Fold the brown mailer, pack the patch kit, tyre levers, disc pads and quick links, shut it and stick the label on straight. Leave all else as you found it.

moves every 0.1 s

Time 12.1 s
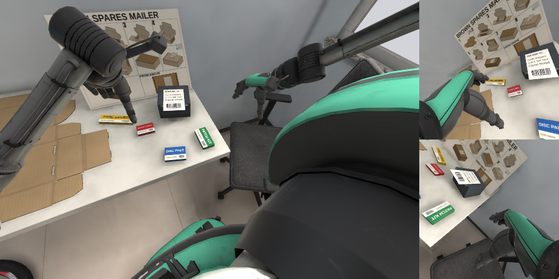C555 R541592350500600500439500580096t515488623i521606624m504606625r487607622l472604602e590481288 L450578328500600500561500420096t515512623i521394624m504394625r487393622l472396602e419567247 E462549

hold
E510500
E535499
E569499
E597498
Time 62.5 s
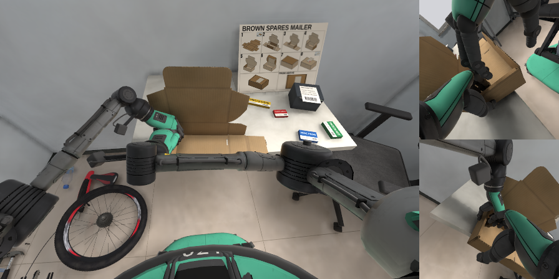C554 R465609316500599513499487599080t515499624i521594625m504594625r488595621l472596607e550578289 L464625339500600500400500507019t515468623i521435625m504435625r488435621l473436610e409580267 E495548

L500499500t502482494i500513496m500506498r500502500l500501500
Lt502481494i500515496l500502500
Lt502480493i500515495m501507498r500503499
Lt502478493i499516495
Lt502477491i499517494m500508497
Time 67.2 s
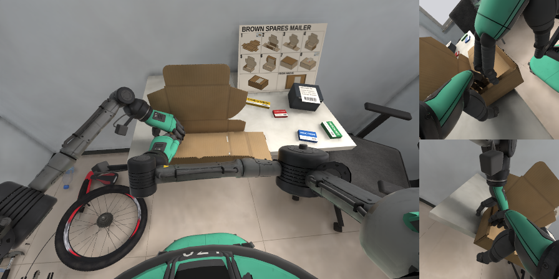C553 R464615317499598520502480598081t515499624i521596625m504594625r488595621l472596607e549580288 L463625340500600501400500501050t515486624i521421625m504421626r488420621l472418609e408581267 E495548

Ri501483502
Ri501482502
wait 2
Ri500482501
Ri500481501 L499502503
hold
L499502503
hold
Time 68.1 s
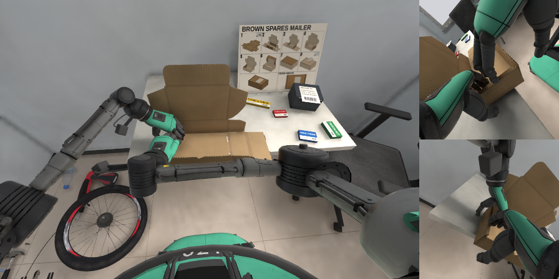C553 R464615317499598520502480598081t515499624i521595626m504594625r488595621l472596607e549580288 L463625341500600501400500501050t515486624i521421625m504421626r488420621l472418609e409581267 E495548

Ri500481501
hold
R504507500493499498500
R508493501493497498500
R517482503494494499500i499480500
R531478505496492499500i499490499
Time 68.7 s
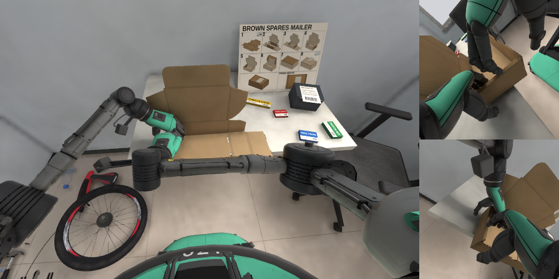C554 R468611316500599516497484599072t515499624i521578626m504594625r488595621l472596607e554579288 L463625340500600500400500501050t515486624i521421625m504421626r488420621l472418609e409581267 E495548

R545479506498490499500i500511499e554487505 L501499499
R555484506499488500500i500517500e567483499
R560488506500487500500i500515499e575480490
R562490506500486499500e577475479
R561494504500484499500e578468468
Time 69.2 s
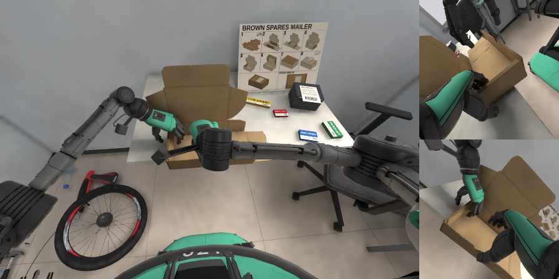C554 R495603319497599515476485596080t515499624i521593625m504594625r488595621l472596607e588569284 L463625340500600500400500501050t515486624i521421625m504421626r488420621l472418609e409581267 E495548

R561501502500481499500i500501500e576461457
R562508500500478499500e570454447
R563512499500475499500
R551510500500479499500
R528506501500489500500
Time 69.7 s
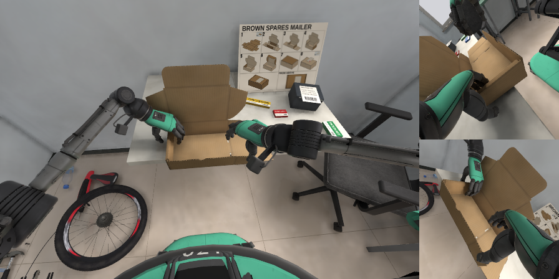C554 R526606319494599514441485579080t515499624i521594625m504594625r488595621l472596607e620547259 L463625340500600500400500501050t515486624i521421625m504421626r488420621l472418609e408581267 E495548

hold
hold
hold
hold
Rt500503500i500496500m500497500r500497500l500491503 Lt500502500i500498500m500498500r500498500l500498500
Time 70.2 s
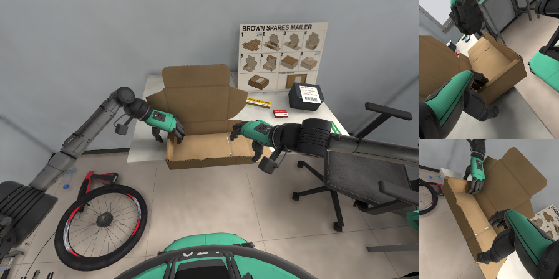C554 R528606319493599513439485578080t515499624i521594625m504594625r488595621l472596607e621545257 L463625340500600500400500501050t515486624i521421625m504421626r488420621l472418609e409581267 E495548

Rt500509500i500491500m500492500r500491500l500488503 Lt500508500i500492500m500492500r500492500l500492500
Rt500513500i500487500m500488500r500487500 Lt500513500i500487500m500487500r500487500l500489499
Rt500512500i500487500m500488500r500488500l500495500 Lt500512500i500488500m500488500r500488500l500490498
Rt500503500i500497500m500499500r500494500l500498500
Rt501516499i500492500m500497500r500495500l500496500
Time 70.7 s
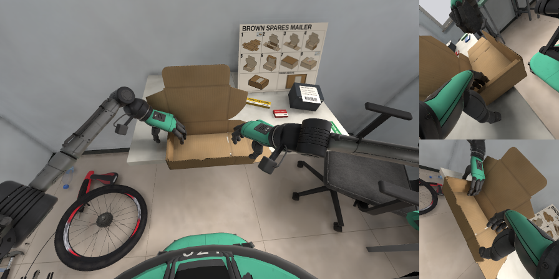C554 R528606319493599513439485578053t515513624i521579625m504581625r488580621l472583609e621545257 L463625340500600500400500501078t515499624i521406625m504407626r488406622l472406607e409581267 E495548

Rt500502500i500497500m500496500
Rt500501500i500498500
L500497500
Rt500499500 L500480500
R500501499 L500460500
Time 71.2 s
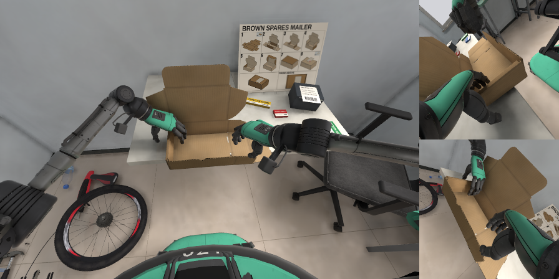C554 R528606319493599513439485578046t515517624i521577625m504577625r488577621l472580610e621545257 L463622340500600500400500501080t515501624i521406625m504406626r488405622l472406607e408580267 E495548

R502514498500498500500 L507455499500498500500
R504529497500496500500 L516463498499496500500
R503539498 L531481497499493500500
R501540499 L542500497500490499500
R500528499 L537521496500491499500
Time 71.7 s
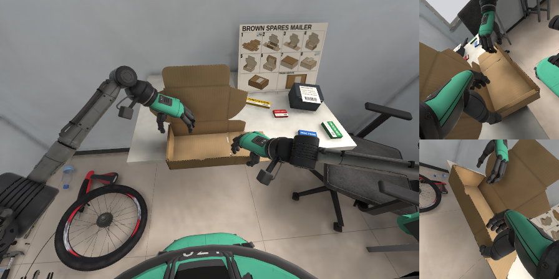C554 R529621318493599513436486575046t515517624i521577625m504577625r488577621l472580610e620550257 L474608339500600500400500491080t515501624i521406625m504406626r488405622l472406607e410579270 E495548

L522535497500495499500
R500501500 L509544499
R500499502500499500500 L503546500501499500500
R500500511500494499500 L500537500
R498500521499488499500 L500525499
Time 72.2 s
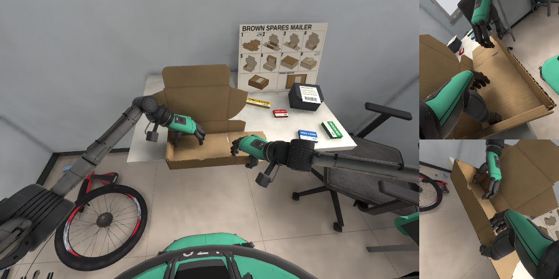C554 R529624320493599513433486573046t515517624i521577625m504577625r488577621l472580610e619551258 L481629339501600500401501486080t515501624i521406625m504406626r488405622l472406607e415585266 E495548

R493500525498481499500 L500513500
R487500524498476499500
R481500521498473499500 Lm499497500
R476500517497473500500t499502500
R472498510497474500500t499503500e476503531 Lm499496501
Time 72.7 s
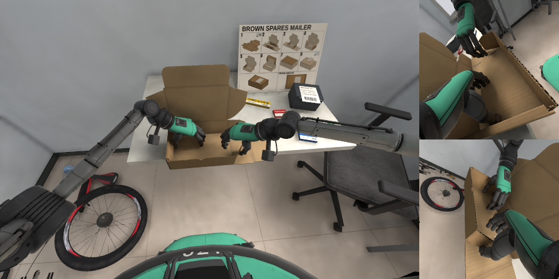C554 R522624331491599505409490540047t516515624i521577625m504577625r488577621l472580610e612551273 L481630339501600501401501486080t515502624i521406625m504408625r488405622l472406607e415586266 E495548

R470496503496476501500e476504528
R471495496496479501500t499504500e477507522 Lt500498501
R474497490495481501500e479509517 Lm499495501
R477497486495485501500
R480498483495488500500t500503500 Lm499495501
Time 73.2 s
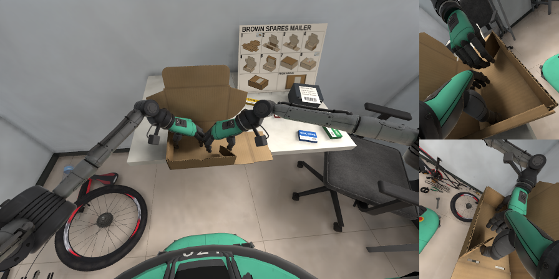C554 R508623328490599494401490505046t514517624i521577625m504577625r488577621l472580610e601555284 L481630339501600501401501486080t515501625i521406625m504407625r488405622l472406607e415586266 E495548

R484498482496492500500 Lm499494501
R489498483497495500500 Lt500498500
R502493499500502500500t501502500
R516486520504509500500t502501500 L499508499m499494501
R525473528506514500500 Lm499494501
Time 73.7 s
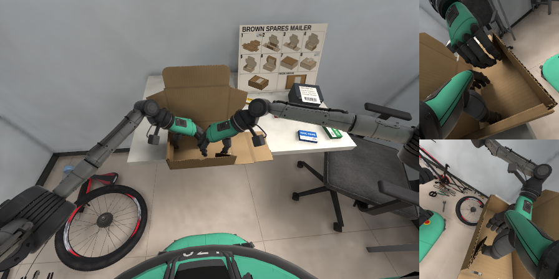C554 R506619325490599492401490503043t514519625i521577625m504577625r488577621l472580610e601554284 L481630339501600501401501486079t515500625i521406625m504407625r488405622l472406607e416586266 E495548

R527463523505517500500t501499500
R521467514504514500500t500498500 Lm499493501
R512480506502508499500e512486492
R504492503e505491498
R501498502
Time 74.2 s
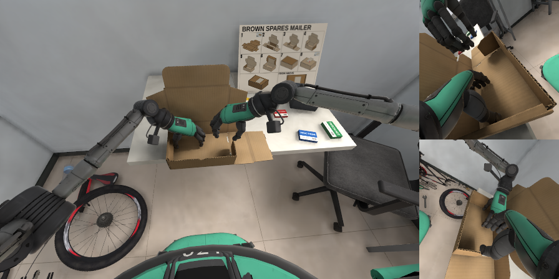C554 R515606332490600501403490522045t515517625i521577625m504577625r488577621l472580610e609546279 L481630339501600502401501486080t515500624i521406625m504406626r488405622l472406607e415586266 E495548

Lt501499500m500493500
hold
hold
hold
R500500502
R500500503
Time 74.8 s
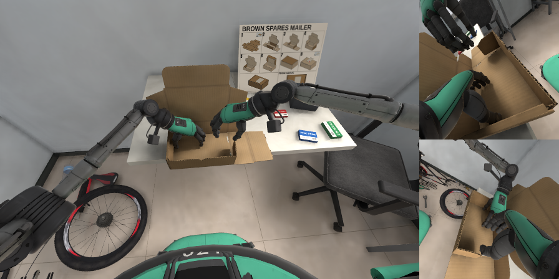C554 R515606332490600500403491521045t515517625i521577625m504577625r488577621l472580610e609545279 L481630339501600501401501486081t515501624i521406625m504405625r488405622l472406607e415586266 E495548

hold
Lm499495500
R500501501
hold
R509501504497505505500t500495500i500504500m500504500r500504500l500504500 Lm500497501
R531501513490518516500t500490500i500510500m500510500r500510500l500510500
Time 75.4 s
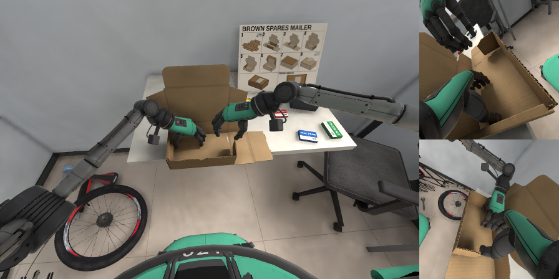C554 R517606333485599498405486527050t515515625i521579625m504580625r488580621l472583610e610546278 L481630339501600501401501486081t515501624i521406625m504404625r488405622l472406607e416585266 E495548

R552502522484529525500t500485500i500515500m500514500r500515500l500512498
R560504526482533529500t500483500i500516500m500516500r500517500l500512496
R557507529482534529500t500483499i500515500m500517500r500513500l501509496 Lm500498501
R548511535482534528500t500486498i500510500m500514500r500511500l499513494
R536515542483533528500i500507499r500507500e495531489 Lt500498501
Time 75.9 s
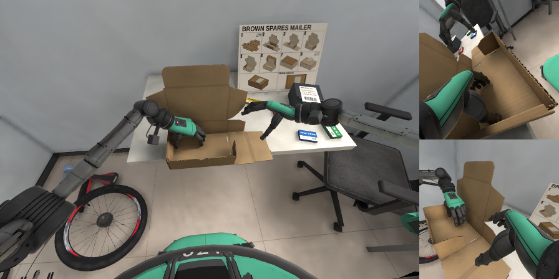C554 R543608347435576494452465580096t515490623i521603625m504605625r488603622l473600605e618551261 L481630339501600502401501486081t515501624i521406625m504404625r488405622l472406607e415586266 E495548

R524521549483532527500i500504499r500506500l499507496e483547497 Lm500498501
R516526552483531527500e472555502
R510527555484531526500e462555506 Lm500499500
R502527550485528523500e458549508 Li500502500
R487523536489521518500e461539507 Lt500493501i500504501m500502500
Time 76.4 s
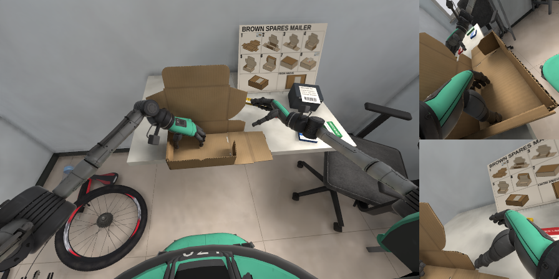C554 R548619374411541519512482598096t515488623i521605624m504606625r487607622l473602604e603576263 L481630339501600501401501486081t515501625i521407625m504405625r488405622l472406607e415585266 E495548

R474518521493513511500e467529504 Lt500487501i500507501m500503500
R468512507e475522499
R471508494e485517491
R483505480500499500500e499512481
R493501472500497500500e509506477 Li500504500
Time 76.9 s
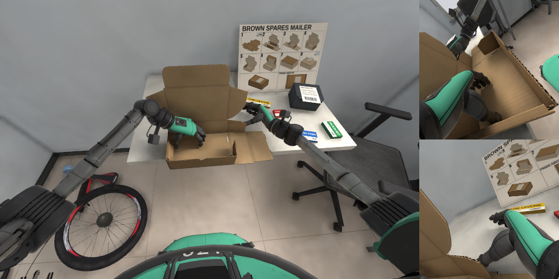C554 R536623372410536523520487597096t515489623i521605624m504606625r488607622l473602604e593586261 L481630339501600501401501486078t515500625i521409626m504406625r488405622l472406607e416585266 E495548

R492500471500496500500e511502479 Lt500490500i500503500
R485500474500495500500 Lt500491500
R478501478500494501500t500497499 Lt500493500i500501500
R473501483500495501500t501496499 Lt500495500i500499500
R470500490500497501500 Lt500496500m500501500
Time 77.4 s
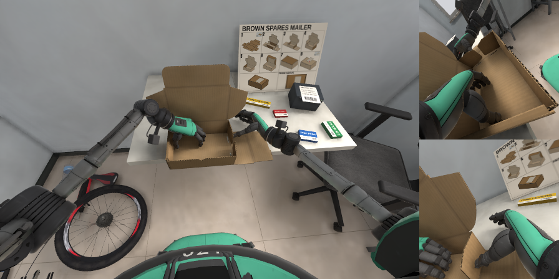C554 R526623360408536516512487598096t515487623i521605624m504606625r488607622l473602604e596588253 L481630339501600501401501486077t515500624i521409626m504406625r488405622l472406607e415585266 E495548

R469501497500500501500 Lt500497500
R470501506500506502500 Lt500498501i500498500
R474501513500511502500
R480500517500512501500 Lt500499501m500500501
R492500512t501501500
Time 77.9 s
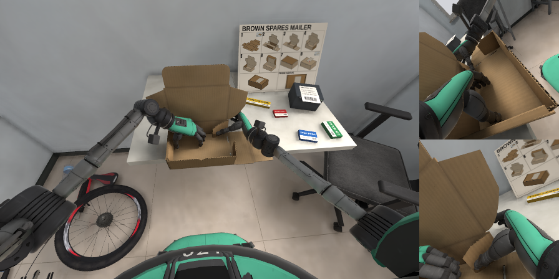C554 R513623365410533528525487596096t515486622i521605624m504606625r488607622l473602604e588592256 L481630339501600501401501486077t515500625i521408626m504406625r488405622l472406607e415585266 E495548

R512501495500493499500
R532500484500486498500e525486494 Li500499500
R547497488499490498500t500502501 Lt500499500
R551494498499497499500 Lt500498500
R548491502500501499500 Lt500497500i500501500
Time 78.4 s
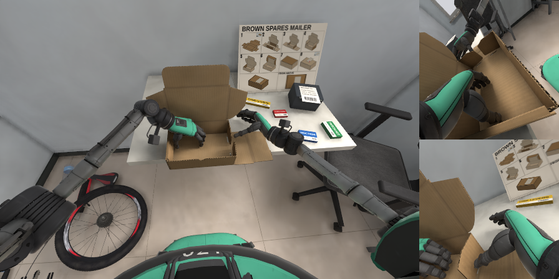C554 R532622360408536517513487598096t516488623i521605624m504606625r488607622l473602604e598586253 L481630339501600501401501486079t515500625i521407626m504407625r488405622l472406607e415586266 E495548

R537490502500502500500t499500500
R520493502 Lt500498500
Li500499500
Lt500499500
hold
R504498495505495497500t500504501i500496501m500496500r500495500l500495503
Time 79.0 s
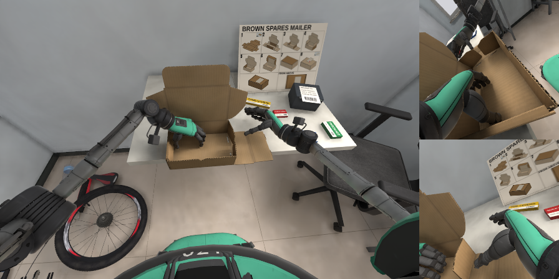C554 R540619360408536518514487598096t515488623i521605624m504606625r488607622l473602604e601584250 L481630339501600501401501486079t515500624i521407626m504407625r488405622l472406607e415586266 E495548

R514490481516483491500t500510501i500490501m500490500r500490500l500491504
R524484469527473486500t500511501i500489500m500488500r500489500l500489505e508495492
R528481464531469485500t500513500i500492499m500488500r500489500l499488502e512490496
R527483465531468485500t500512500i500491499m500488500r500488500l499488501e511488502
R524490467531468485500t500512500i500488500m500488500r500488500l500496500e508489508 Lm500499500
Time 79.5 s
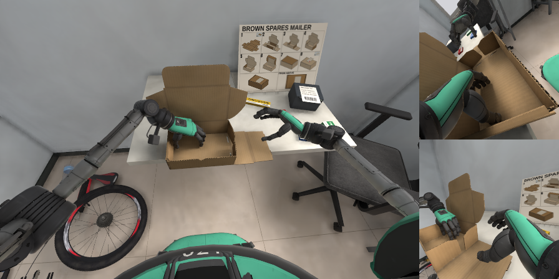C554 R551612344415553499467449579070t515505624i521590625m504589625r488590622l473582610e606581248 L481630339501600501401501486079t515500624i521407626m504407625r488405622l472406607e415586266 E495548

R520500470532468484500t500512500i500487500m500488500r500488500l500497500e504491513
R517512473532467484500t500508500i500496500m500498500r500494500l500501500e501493516
R515520476531467484500t500499500i500499500m500499500r500499500
R512526479529470487500t500501500i500498500m500497500r500498500l500499500
R508531484523476492500t501511499i500493500
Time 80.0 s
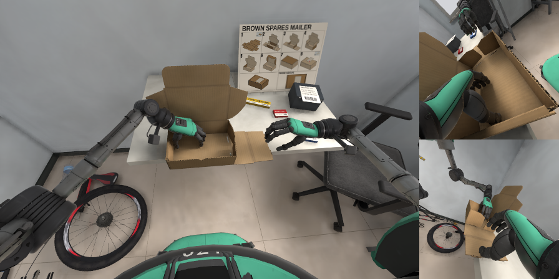C554 R560620330437578494422438512051t515514624i521579625m504580625r488580622l473581610e606578254 L481630339501600501401501486079t515500624i521407626m504406625r488405622l472406607e415585266 E495548

R502536491513486499500t500501500i500499500m500499500r500499500l500501500
R493533497505494504500t500499500i500499500m500499500r500499500l500499500
R480521499501498504500i500501500
R474503499500499501500
R479485499500500497500
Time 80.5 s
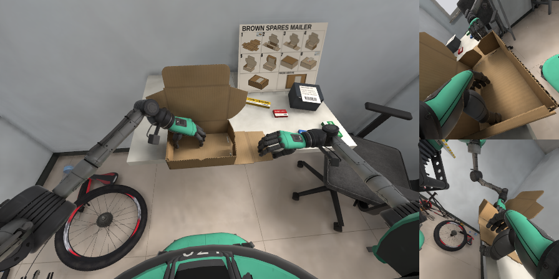C554 R554632327436577496423436494045t515516624i521577625m504577625r488578622l473580610e599583257 L481630339501600501401501486079t515500624i521407626m504406625r488405622l472406607e415585266 E495548

R486470500500500495500e516489491
R488461500500500493500t500501500
R485458500501500492500
R479458499501500491500
R474461498500500491500t500502500
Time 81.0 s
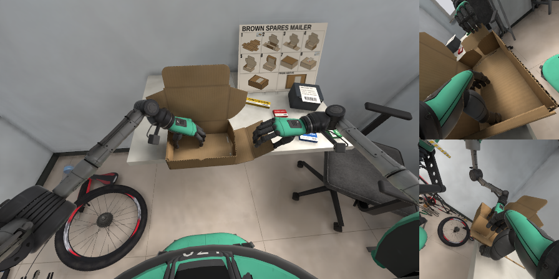C554 R546613327447585497415447494046t515516624i521577625m504577625r488578622l473579610e608576254 L481630339501600501401501486079t515500624i521407626m504406625r488405622l472406607e415585266 E495548

R469466498500500491500
R465471497501500491500
R461475497501500491500t500503500
R459480497501500492500
R459486497501500493500
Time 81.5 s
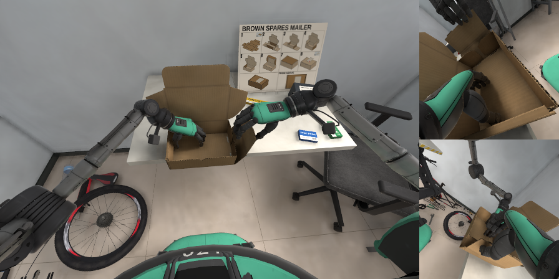C554 R528599325463593497408463493046t515516624i521577625m504577625r488578622l473579610e608573260 L481630339501600501401501486079t515500624i521407626m504406625r488405622l472406607e415585266 E495548

R461491497501500495500e489502517
R464495497
R480499499500501501500
R516503503499501503500
R546508506499500505500t500503500
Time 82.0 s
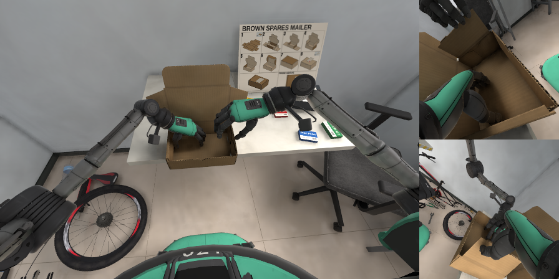C554 R518596324466594498406466494045t515517624i521577625m504577625r488578622l473579610e605574264 L481630339501600501401501486079t515500624i521406626m504406625r488405622l472406607e416585266 E495548

R558515506499500508500
R557517508499500509500t500501500
R556515511499500509500
R554513511499502509500t500498500
R553515508500509509500e509496482
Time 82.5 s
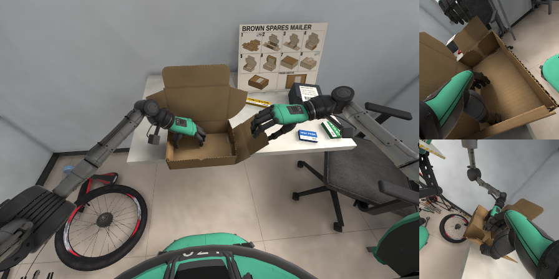C554 R547603328451587498413451495043t515518624i521577625m504577625r488578622l473579610e611572254 L481630339501600501401501486079t515500624i521406626m504406625r488405622l472406607e415585266 E495548

R552519504500516510500e511496473
R551524502501521510500e509500467
R543523500501520508500e505504471
R524514500500512504500e502503483
hold
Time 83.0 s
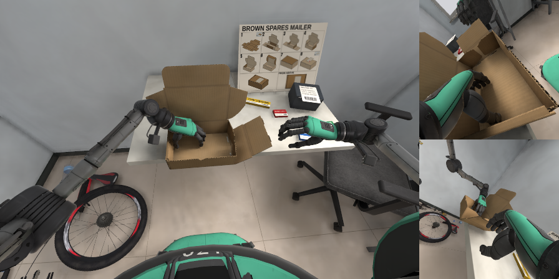C554 R569612329440579515423438519045t515517624i521577625m504577625r488578622l473579610e614572241 L481630339501600501401501486079t515500624i521407626m504406625r488405622l472406607e415585266 E495548

hold
hold
hold
hold
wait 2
R494518502501504504500
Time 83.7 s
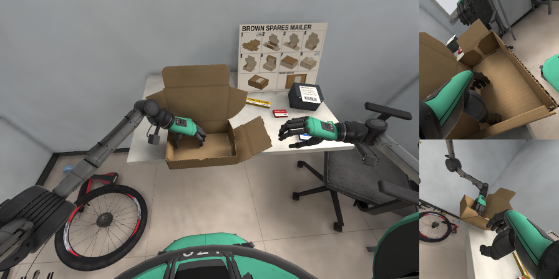C554 R569612329441579515423439519045t515517624i521577625m504577625r488578622l473579610e614572241 L481630339501600501401501486079t515500624i521406626m504406625r488405622l472406607e415585266 E495548

R487533504502508507500
R477531507502508508500
R471516511502505506500
R467501512501502504500e489510506
R466489511501499502500
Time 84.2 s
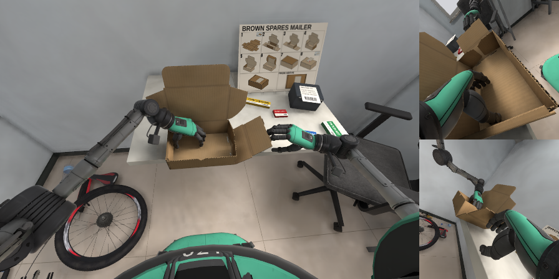C554 R556622334434571523433430524045t515517624i521577625m504577625r488578622l473579610e605583241 L481630339501600501401501486079t515500624i521406626m504406625r488405622l472406607e415585266 E495548

R467481511501497501500
R468478510500496500500
R469479509500496500500
R471483508500496500500
R471488506500495500500
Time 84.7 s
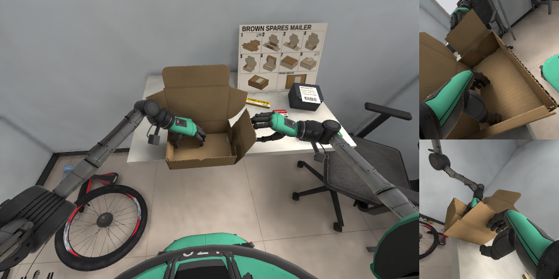C554 R540612338432571519432429519045t515517624i521577625m504576625r488578622l473579610e603584247 L481630339501600501401501486079t515500624i521406626m504406625r488405622l472406607e415586266 E495548

R471492505500494500500e493501517
R472495504500493500500
R475498503500493499500
R478501502500493498500i500502500
R481504502499493497500
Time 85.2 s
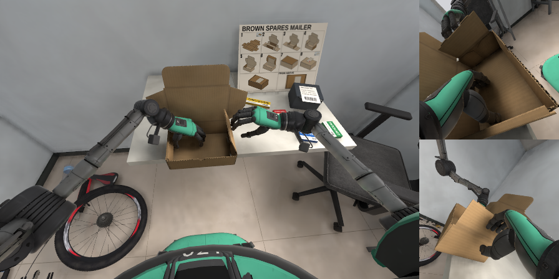C554 R526610340431572511429430510043t515517624i521573625m504577625r488578622l473579610e598585256 L481630339501600501401501486079t515501624i521407626m504406625r488405622l472406607e415586266 E495548

R482507502499493496500i500506501
R483508502499493493500i500507501 L499504499
R486509503500492488500i500507501 L500488498499495500500
R489510503500491483500i501505501 L501468497499488499500e488496497
R491510502500491481500i500501500 L502452492500477499500t500501500i500499500
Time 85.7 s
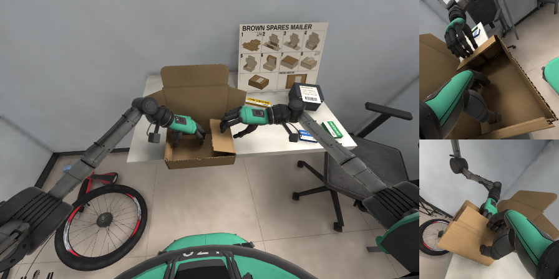C554 R519614340443582500418443500047t515517624i521580626m504578625r488578622l473579610e594582266 L481624338501600500402501478078t515499624i521407626m504406625r488405622l472406607e413585265 E495548

R493511501501492481500i500497500 L504451486500466500500
R493513500502494481500 L509463480501459499500
R494514500502495481500 L516477478503456498500
R494514501502495480500 L524491475504454498500e521524477
R495512501502496480500m500498500 L529499475505454498500
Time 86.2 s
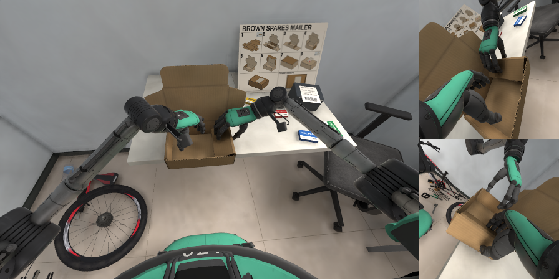C554 R517621341475597497404475488046t515517624i521578626m504578625r488578622l473579610e591578276 L487608328501600505442505419080t515500624i521406626m504406625r488405622l473406607e412590255 E495548

R497507501502498487500 L532503474505454498500
Ri500499500 L535504475505457498500
L539503482504467498500
Ri500498499 L544503489503478499500
L551503497501489501500
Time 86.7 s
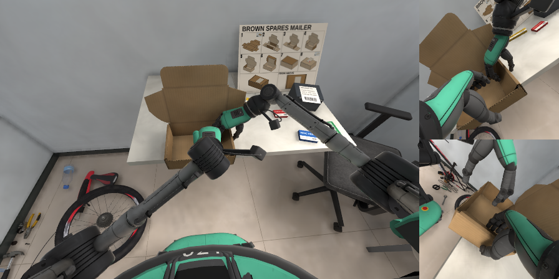C554 R517623341486599498402486486045t515517624i521577625m504576625r488578622l473579610e590576278 L506609318500599514504514401080t515500624i521406626m504406625r488405622l473406607e438600249 E495548

L554502503e544492520
Ri500499500 L536500503e525492518
L513500501e507496508
Le499500501
Rm501500500
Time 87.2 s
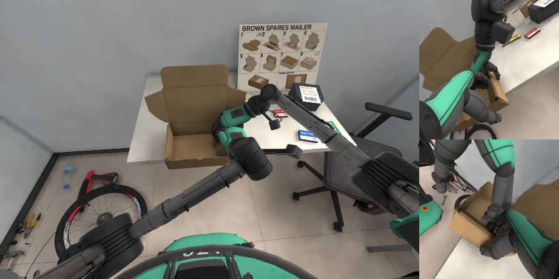C554 R517623341486599498402486486045t515517624i521577625m504576625r488578622l473579610e590576278 L520609318499599514507514401080t515500624i521406626m504406625r488405622l473406607e450598255 E495548

R500501500i500499501
Rm500501500
L501500499
L501500499
hold
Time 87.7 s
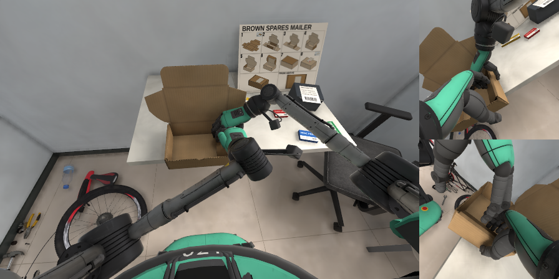C554 R517623341486599498402486486045t515517624i521577626m504577625r488578622l473579610e590576278 L521610318499599514507514401080t515500624i521406626m504406625r488405622l473406607e450598255 E495548

hold
R502502500500499497500t500506500i500498500m500494500r500494500l500496500 L500499500e498499503
R504503500501499495500t500511500m500489500r500489500l500490500 Le496498506
R505504500501499494500t500512500m500494500r500488500l500490500 L500499500e495497508
R505504500501499493500t501506499i500494499m500499499r500498500l500497500 Le496497508
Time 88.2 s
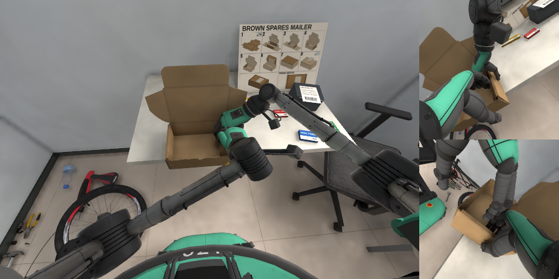C554 R519624341493600499401493485034t515525625i521575626m504572626r487568622l473570610e590575279 L521609318499599514507514401080t515500624i521406626m504406625r488405622l473406607e449597257 E495548

R505504500501499493500t502519494i500487497m500495497 L500498499
R505503501501500494500t504531487i499480495m500491496r500501499 L500499499
R503502500t504532486i499480494r500498499
R501500500t503527488i499477493m500490498r500494498l500498500
Ri500477492l500494500
